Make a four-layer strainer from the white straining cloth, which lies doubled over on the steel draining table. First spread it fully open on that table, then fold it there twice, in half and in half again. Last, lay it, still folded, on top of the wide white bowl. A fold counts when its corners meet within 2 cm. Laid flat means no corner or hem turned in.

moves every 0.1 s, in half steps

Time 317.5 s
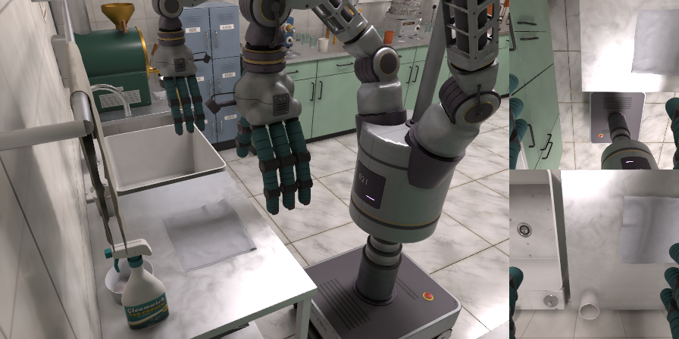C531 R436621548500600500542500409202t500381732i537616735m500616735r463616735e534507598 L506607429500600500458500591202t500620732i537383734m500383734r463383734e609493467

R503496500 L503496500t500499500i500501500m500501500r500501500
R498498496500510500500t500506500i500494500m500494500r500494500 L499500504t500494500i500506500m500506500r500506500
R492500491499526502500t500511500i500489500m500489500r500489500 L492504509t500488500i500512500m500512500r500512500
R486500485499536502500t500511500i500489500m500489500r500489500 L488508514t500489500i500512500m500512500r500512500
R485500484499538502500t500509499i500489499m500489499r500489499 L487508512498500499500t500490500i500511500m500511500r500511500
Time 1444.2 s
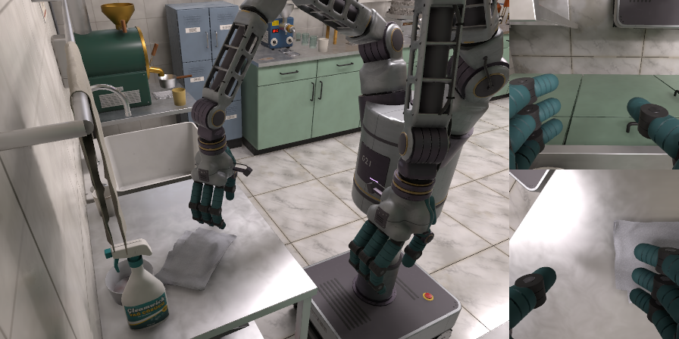C531 R472686498504600508462509408109t500430732i537567734m500568734r463568735e526518543 L586672417500600500590500543096t500563732i537439735m500439735r463439735e597482461

R495526490500494500500
R495524490
R498524493
R497524495
R500524497
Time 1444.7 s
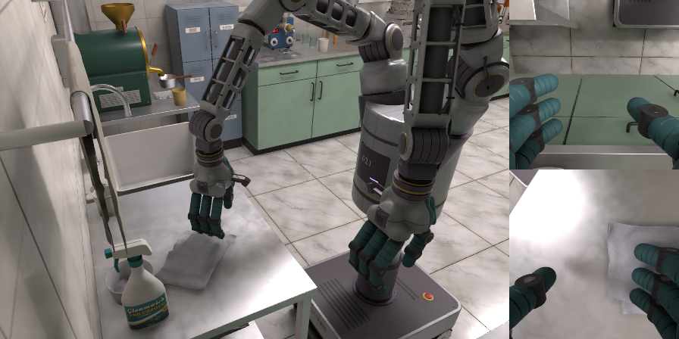C531 R471694495504600509464510407109t500430732i537567734m500568734r463568735e523525540 L586672417500600500590500543096t500563732i537439735m500439735r463439735e597482461

R500520497
R500516500
R500514500
R502510501
R500508503
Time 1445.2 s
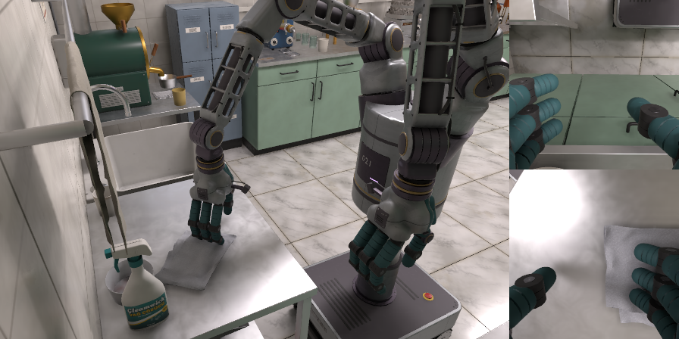C531 R470699494503600508464509407109t500430732i537567734m500568734r463567734e523529538 L586672417500600500590500543096t500563732i537439735m500439735r463439735e597482461

hold
hold
Rm500500501r500502501
R502502504r500503501
R503502508
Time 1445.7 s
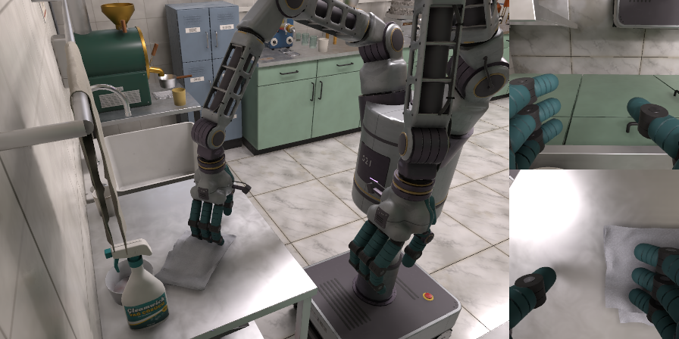C531 R470699494502600507464508407109t500430732i537567734m500568735r463566734e523528539 L586672417500600500590500543096t500563732i537439735m500439735r463439735e597482461

R509502521503504497500
R514502533503508497500r500503501
R520502541503510497500
R521502540503512497500
R522502535503514497500r500498500
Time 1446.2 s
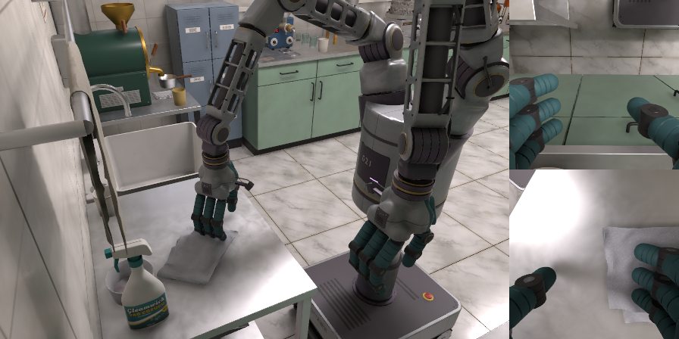C531 R473699500502600506458507409110t500430732i537567734m500568735r463571735e523524541 L586672417500600500590500543096t500563732i537439735m500439735r463439735e597482461

R521502534504516495500
R522502532504516495500r500497500
R523502531504518495500r500497500
R526502528503520497500r500497501
R528502529503520497500r500497501
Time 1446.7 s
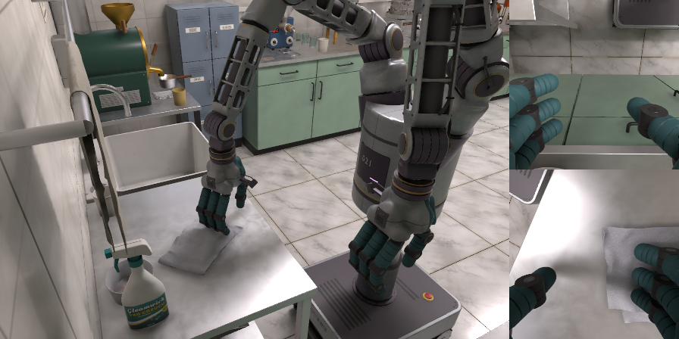C531 R479699507503600506444506417110t500430732i537567734m500568735r463569734e525520543 L586672417500600500590500543096t500563732i537439735m500439735r463439735e597482461

R528502529504522495500r500497501
R527502526502526494500
R527502524502526494500r500497500
R527502524502526494500
R530502521504524495500r500497500
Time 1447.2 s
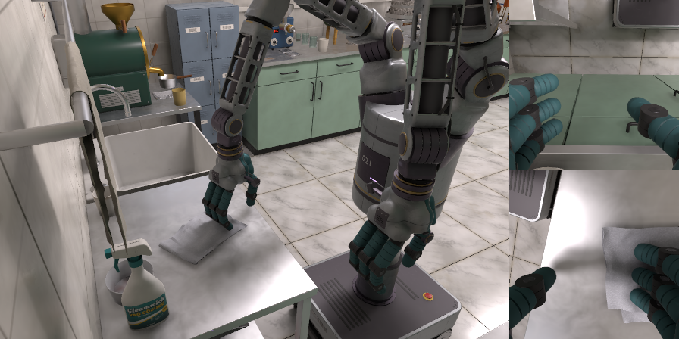C531 R485699512504600505428506431110t500430732i537567734m500568735r463568734e527516543 L586672417500600500590500543096t500563732i537439735m500439735r463439735e597482461

R530502518504524495500r500497501
R528502516501522496500m500500499
R527502515501522496500
R527502515501520496500
R528502511502520494500m500501500
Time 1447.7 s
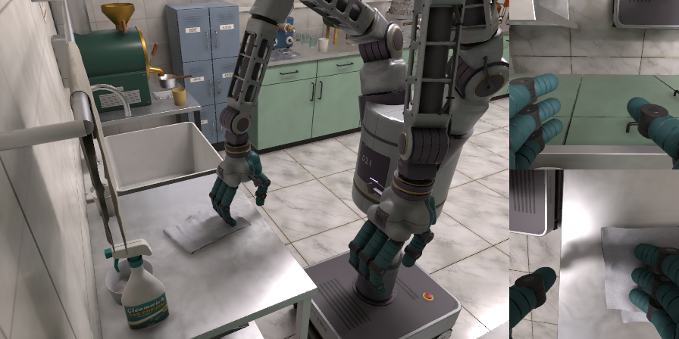C531 R491699515505600504415506448109t500430732i537567734m500567734r463567735e529513542 L586672417500600500590500543096t500563732i537439735m500439735r463439735e597482461

R526502509502520494500r500499500
R523502507501516496500
R516502506501510496500
hold
Rr500500501
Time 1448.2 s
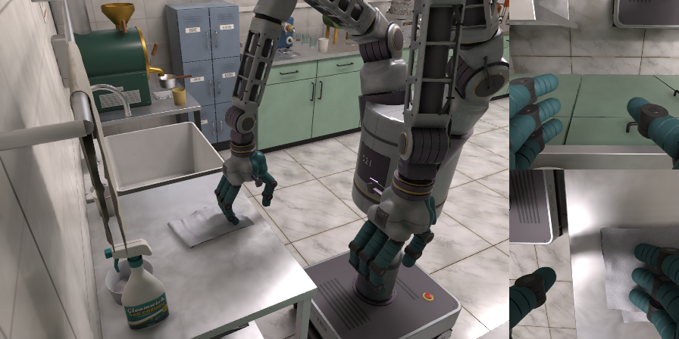C531 R495699516506600504409507458109t500430732i537567734m500568734r463567734e531512541 L586672417500600500590500543096t500563732i537439735m500439735r463439735e597482461

hold
R505502504500500497500t500501500i500499500m500499500r500499500
R509506505495500503500t500504500i500498500m500498500r500498500
R512512508491500511500i500497500m500497500r500497500
R516514509490500515500t500502500i500499500m500499500r500499500
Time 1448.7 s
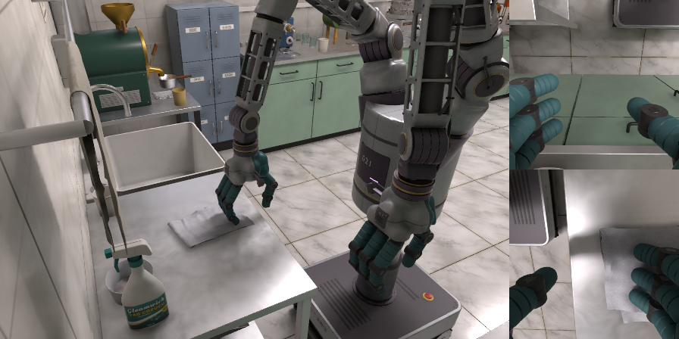C531 R495700516501600501409501458106t500432732i537566734m500566734r463566734e532510541 L586672417500600500590500543096t500563732i537439735m500439735r463439735e597482461

R519514509491500516500i500499500
R516514509491500516500t500504500i500495500m500495500r500495500
R513514509491500516500t500505500
R515514507491500516500i500495500m500495500
R516512509491500516500t500505500i500495500m500495500r500495500
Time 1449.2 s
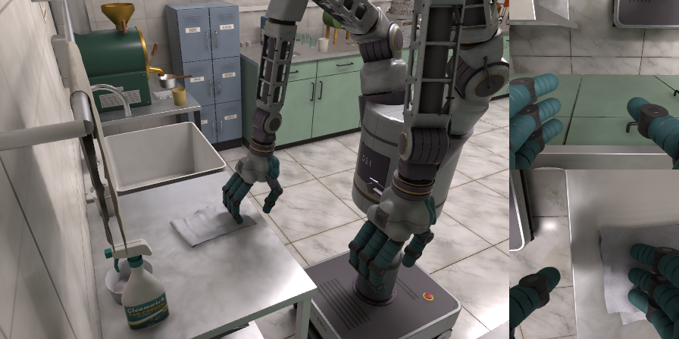C531 R498703517483598492411481458097t500437732i537561734m500562734r463565734e536509536 L586672417500600500590500543096t500563732i537439735m500439735r463439735e597482461

R516510509493500515500m500495500
R512508508494500513500t500505500i500495500m500495500r500495500
R510504506495500509500i500496500m500495500r500495500
R510502506496500507500t500505500i500495500m500495500r500495500
R509502505498500506500t500504500m500496500
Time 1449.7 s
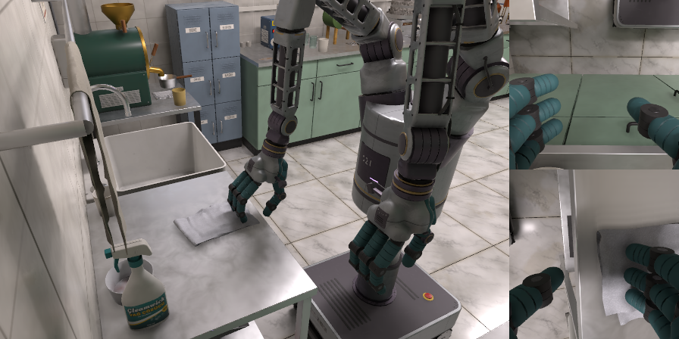C531 R500705518471595487414468460085t500442732i537555734m500555735r463560734e538512531 L586672417500600500590500543096t500563732i537439735m500439735r463439735e597482461

R509504505496500507500t500505500i500495500m500495500r500495500
R509502505496500507500
R509502508496500507500t500505500i500495500m500495500r500492500
R509502508495500509500t500501500i500499500m500499500r500499500
R508502507495500509500t500504499i500498500m500498500r500499500
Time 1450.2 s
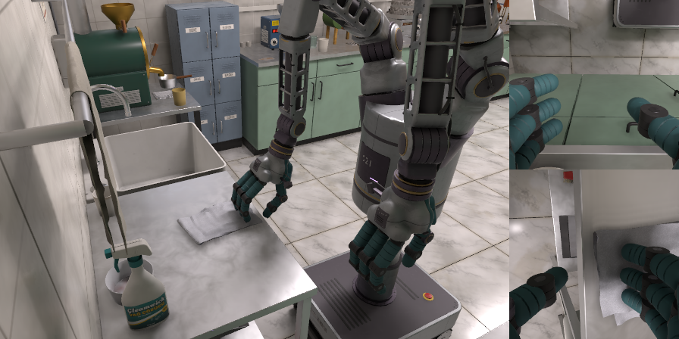C531 R502706519464592483417460461074t500447732i537550735m500550735r463555734e539515527 L586672417500600500590500543096t500563732i537439735m500439735r463439735e597482461

R509502505495500509500t500503500i500497500m500497500r500497500
R509502505495500509500t500505500i500495500m500495500r500491500
R509502505495500509500t500504500i500495500m500495500r500489500
R508500507495500509500t500502500i500499500m500499500r500499500
R506500505496500507500i500499500m500499500r500499500
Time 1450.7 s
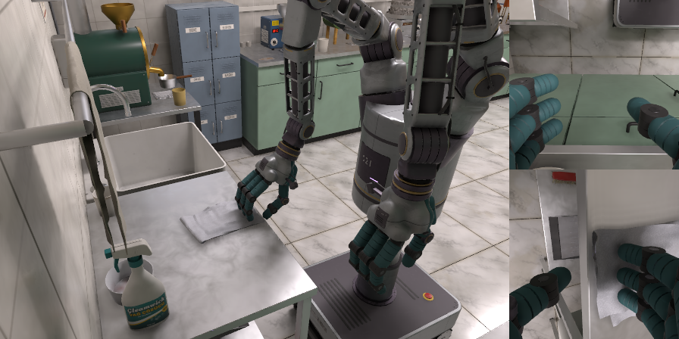C531 R503707520456588479421452463065t500452732i537545735m500545735r463549734e539520523 L586672417500600500590500543096t500563732i537439735m500439735r463439735e597482461

R506500505498500506500t500505500i500495500m500495500r500495500
R506498502496500507500r500491500
R507498504496500507500i500495500m500495500r500488500
R508498507496500507500t500504500i500496500m500495500r500495500
R506500505496500507500t500504500i500495500m500495500r500495500
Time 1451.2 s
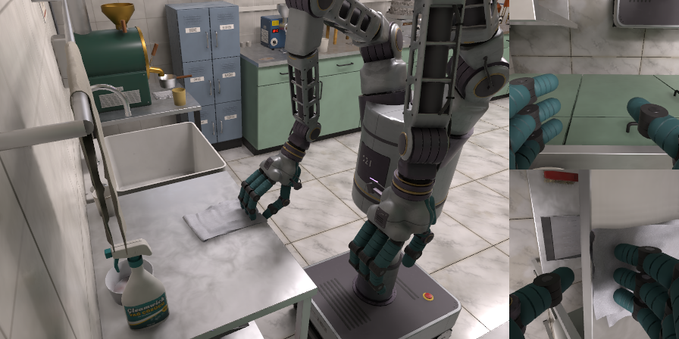C531 R504706520451584477424446464055t500457732i537539734m500540735r463541735e540524520 L586672417500600500590500543096t500563732i537439735m500439735r463439735e597482461

R506502505495500509500t500504500m500495500r500494500
R507502504495500509500t500504500i500495500m500495500
R507500504495500509500t500504500r500494499
R506500505496500510500t500504500i500495500m500495500r500494499
R506500505495500512500t500504500i500497500r500494499
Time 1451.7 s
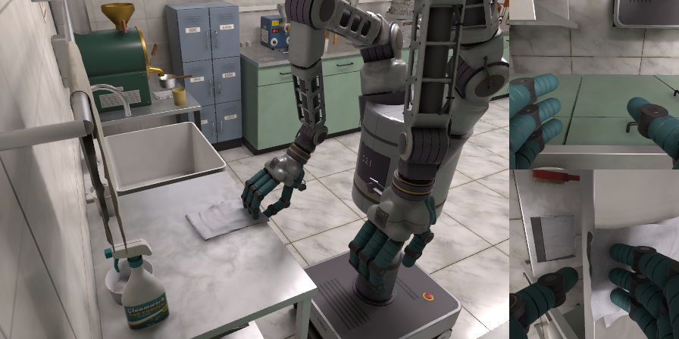C531 R505707521444579474429438466042t500463731i537533734m500533735r463536735e540531515 L586672417500600500590500543096t500563732i537439735m500439735r463439735e597482461

R508500507494500510500t500504500i500496500m500495500r500495500
R506500505492500512500t500504500i500497500m500497500r500495500
R506500505492500512500t500504500i500495500m500496500r500495500
R506500505494500513500t500504500r500495500
R506500505493500515500t500504501i500496500m500495500r500494500
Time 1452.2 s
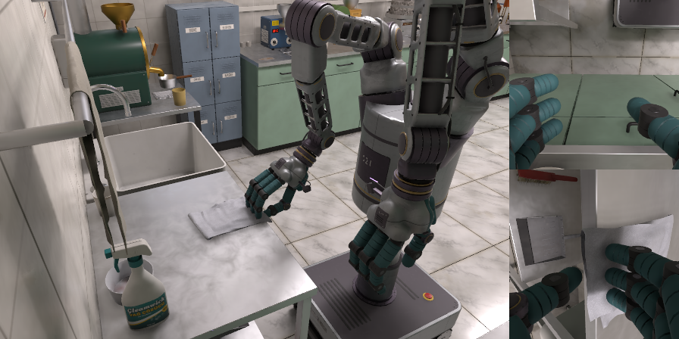C531 R507707521436571470436430470031t500469731i537527734m500528735r463530735e540542511 L586672417500600500590500543096t500563732i537439735m500439735r463439735e597482461

R506502505491500516500t500504501i500497500r500494500
R508502507491500516500t500504500i500496500m500496500r500494499
R508500507491500519500t500501500i500499500m500499500r500498499e509576474
R506500505493500518500t500504499i500498500m500497500r500497499e513572476
R505500504494500510500t500506498i500497499m500496499r500496499
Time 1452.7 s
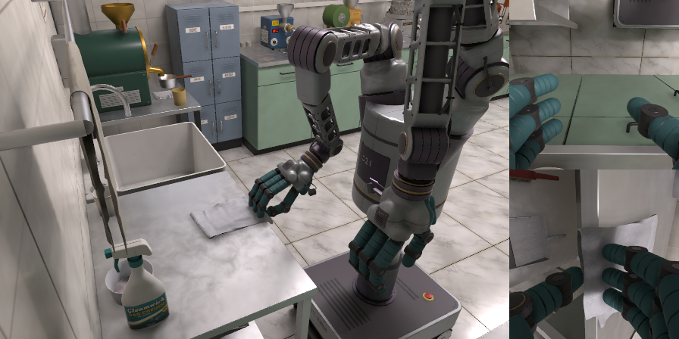C531 R508707522427560466446420474023t500473732i537523734m500523735r463525734e542559505 L586672417500600500590500543096t500563732i537439735m500439735r463439735e597482461

Rt500507498r500496499
R500498503499500502500t500506498i500497499m500497499r500496499
hold
R502498501i500498500m500497500
hold
Rm500498500
